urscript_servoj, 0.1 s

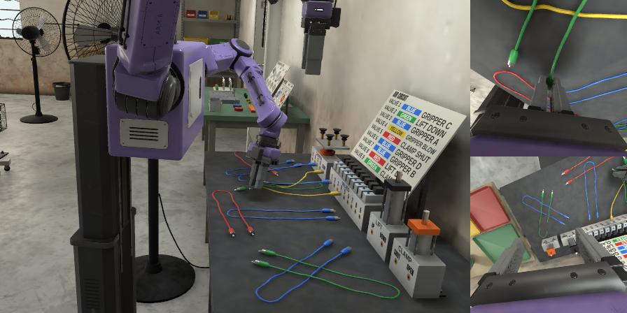R joints 170 32 42 106 4 -108 78, 391 -163 459, 0 0 -100, 0 100 0, 94. L joints 112 69 35 135 -75 -63 -52, 293 212 51, -17 -22 -96, 80 -60 0, 12. Torso joints 834. Base. Camera 305 -1079 541, -6 95 -30, 100 8 5
servoj([2.9603, 0.5618, 0.7350, 1.8440, 0.0683, -1.8871, 1.3635]) # right
rq_move(0) # right
servoj([1.9618, 1.2091, 0.6152, 2.3510, -1.3056, -1.1057, -0.9136]) # left
rq_move(222) # left
set_torso([0.834])
set_base([0.000, 0.000, 0.0000])

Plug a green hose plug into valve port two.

servoj([2.9606, 0.5610, 0.7350, 1.8419, 0.0702, -1.8893, 1.3635]) # right
servoj([1.9867, 1.2091, 0.6162, 2.3490, -1.3194, -1.0638, -0.7378]) # left
rq_move(255) # left
set_base([0.000, 0.000, 0.0002])
